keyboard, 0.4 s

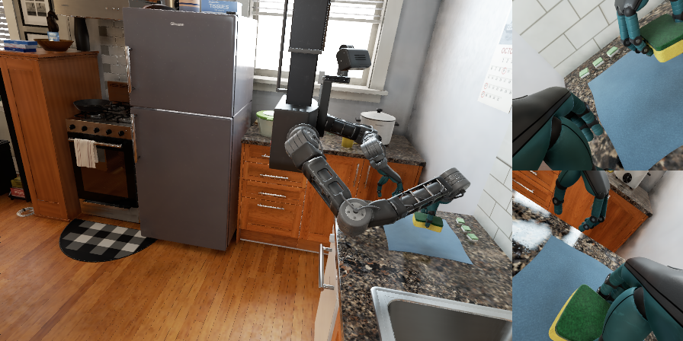R 690 605 1042, -2 100 -6, 29 7 95, 48, tips 16 12 125, 21 75 126, 4 74 125, -13 71 122. L 617 610 1237, 0 100 1, -98 0 20, 45, tips 15 -17 124, 21 -77 125, 4 -77 125, -12 -78 122. Base. Camera 1597, 3 40 92, 100 -7 0

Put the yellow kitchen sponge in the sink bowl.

R> a20 f2 s73 e16 x14 index 0 1 0 middle 0 1 0
